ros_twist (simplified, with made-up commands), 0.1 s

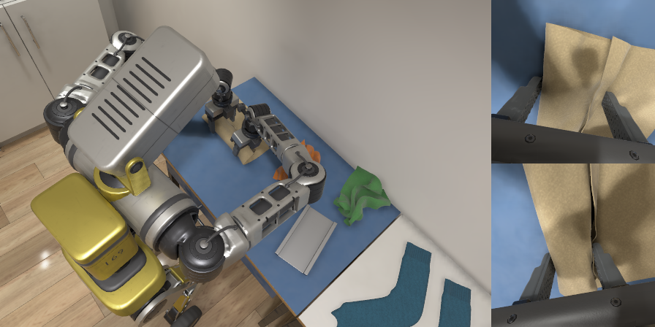R 461 12 816, -5 15 -99, 99 -15 -7, 47. L 490 136 815, 3 -5 -100, 99 -14 4, 79. Base. Camera -84 -361 1789, 45 28 -85, 67 -73 11

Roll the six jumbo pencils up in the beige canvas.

right_twist: {linear: {x: 0.000, y: 0.000, z: 0.000}, angular: {x: 0.00, y: 0.00, z: 0.00}}
right_gripper: {position: 0.045}
left_twist: {linear: {x: 0.000, y: 0.000, z: 0.000}, angular: {x: 0.00, y: 0.00, z: 0.00}}
left_gripper: {position: 0.079}
cmd_vel: {linear: {x: 0.000, y: 0.000}, angular: {z: 0.00}}
